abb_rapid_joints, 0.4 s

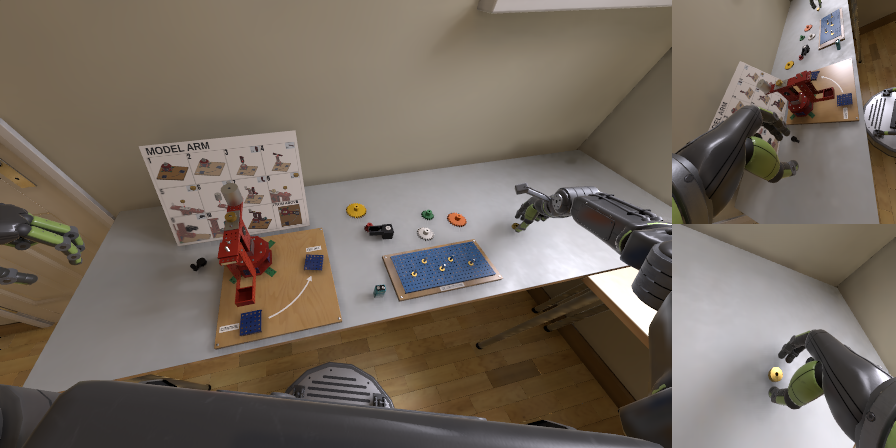R joints 76 48 -104 37 88 -33 27, 620 -559 831, 1 0 -100, 88 -48 0, 48, tips 15 15 124, 24 78 126, 7 78 125, -10 40 66, -22 39 60. L joints 86 123 -71 115 126 -78 -48, 232 469 1083, 0 0 -100, -75 66 0, 40, tips 15 -19 125, 23 -74 125, 6 -75 126, -10 -40 66, -21 -39 60. Torso joints 432. Base. Head 5 50. Camera 97 7 1396, 63 5 -77, 8 -100 0
T_ROB_R: MoveAbsJ [76.1,48.2,-104.3,36.8,87.9,-32.8,27.1], vmax, fine, tool0;
T_ROB_R: g_MoveTo 47.5;
T_ROB_R: Set_thumb [14.8,15.3,124.2];
T_ROB_R: Set_index [23.6,77.6,125.6];
T_ROB_R: Set_middle [6.6,78.0,125.1];
T_ROB_R: Set_ring [-9.7,40.1,65.8];
T_ROB_R: Set_little [-21.5,38.9,59.6];
T_ROB_L: MoveAbsJ [86.4,123.0,-71.0,114.7,125.9,-78.5,-47.8], vmax, fine, tool0;
T_ROB_L: g_MoveTo 40.4;
T_ROB_L: Set_thumb [14.8,-19.1,124.8];
T_ROB_L: Set_index [23.4,-74.3,125.4];
T_ROB_L: Set_middle [6.0,-74.6,125.5];
T_ROB_L: Set_ring [-9.8,-40.2,66.2];
T_ROB_L: Set_little [-21.4,-38.9,59.6];
Set_torso [432.0];
Set_base [0.0,0.0,0.0];
Set_head [4.8,50.4];

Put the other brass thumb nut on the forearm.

T_ROB_R: MoveAbsJ [73.6,46.6,-103.0,33.9,89.1,-31.5,25.2], vmax, fine, tool0;
T_ROB_R: g_MoveTo 36.8;
T_ROB_R: Set_thumb [15.7,21.0,123.4];
T_ROB_R: Set_index [23.6,74.6,124.8];
T_ROB_R: Set_middle [6.2,75.1,124.8];
T_ROB_R: Set_ring [-10.7,40.1,65.8];
T_ROB_R: Set_little [-20.5,38.9,59.6];
T_ROB_L: g_MoveTo 40.3;
T_ROB_L: Set_thumb [15.1,-18.5,124.9];
T_ROB_L: Set_index [22.7,-75.0,125.3];
T_ROB_L: Set_ring [-9.9,-40.3,65.5];
T_ROB_L: Set_little [-20.8,-38.9,59.8];
Set_head [4.6,50.4];
